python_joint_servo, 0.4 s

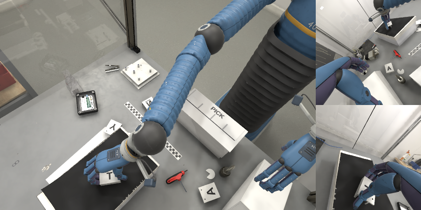R joints 84 3 -52 32 18 -70 66, 1129 -126 151, 20 6 -98, 78 -61 12, 69, tips 14 -1 143, 23 82 142, 6 84 142, -10 85 138. L joints 56 16 -19 108 22 -116 25, 767 188 252, 0 0 -100, -100 0 0, 116, tips 15 27 139, 23 -111 142, 6 -111 142, -11 -112 137. Torso joints 324. Camera 1140 43 851, -38 -32 -87, -72 69 5
right.servo_j([1.460, 0.051, -0.909, 0.555, 0.314, -1.219, 1.155])
right.gripper.move(0.069)
right.move_thumb(0.014, -0.001, 0.143)
right.move_index(0.023, 0.082, 0.142)
right.move_middle(0.006, 0.084, 0.142)
right.move_ring(-0.010, 0.085, 0.138)
left.servo_j([0.977, 0.282, -0.336, 1.885, 0.387, -2.024, 0.445])
left.gripper.move(0.116)
left.move_thumb(0.015, 0.027, 0.139)
left.move_index(0.023, -0.111, 0.142)
left.move_middle(0.006, -0.111, 0.142)
left.move_ring(-0.011, -0.112, 0.137)
torso.move(0.324)

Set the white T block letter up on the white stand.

right.servo_j([1.466, 0.096, -0.922, 0.678, 0.340, -1.310, 1.167])
right.gripper.move(0.054)
right.move_thumb(0.015, 0.006, 0.144)
right.move_index(0.023, 0.079, 0.142)
right.move_middle(0.006, 0.081, 0.141)
right.move_ring(-0.010, 0.084, 0.138)
left.servo_j([0.975, 0.283, -0.337, 1.885, 0.387, -2.022, 0.445])
torso.move(0.325)
